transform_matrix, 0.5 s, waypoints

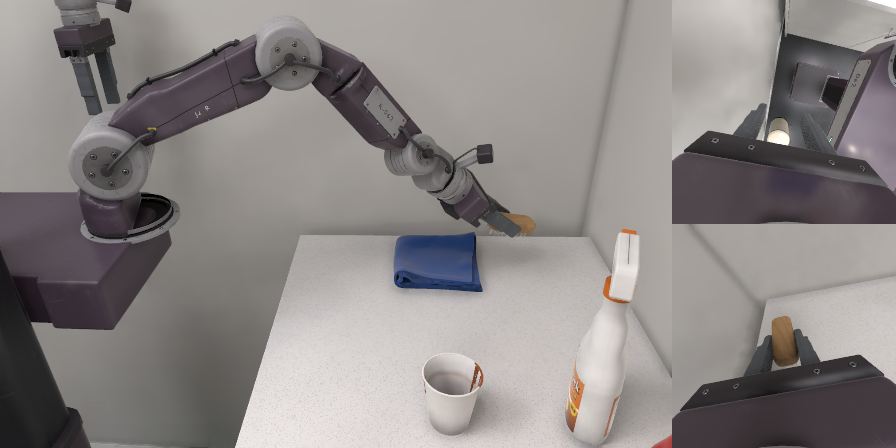R 269 -795 1021, 33 -69 -65, -94 -27 -19, 36. L 330 -39 1242, 0 0 -100, -100 2 0, 59. Camera -630 -597 1529, 86 11 -49, 10 -99 -5
right matrix: 0.046 -0.942 0.331 0.269 -0.674 -0.274 -0.686 -0.795 0.737 -0.192 -0.648 1.021; gripper: 0.036
left matrix: -0.025 -1.000 -0.002 0.330 -1.000 0.025 -0.001 -0.039 0.001 0.002 -1.000 1.242; gripper: 0.059

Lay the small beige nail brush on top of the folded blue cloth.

right matrix: -0.011 -0.986 0.165 0.284 -0.792 -0.092 -0.604 -0.741 0.610 -0.137 -0.780 1.024; gripper: 0.031
left matrix: -0.025 -1.000 -0.002 0.331 -1.000 0.025 -0.002 -0.039 0.002 0.002 -1.000 1.242
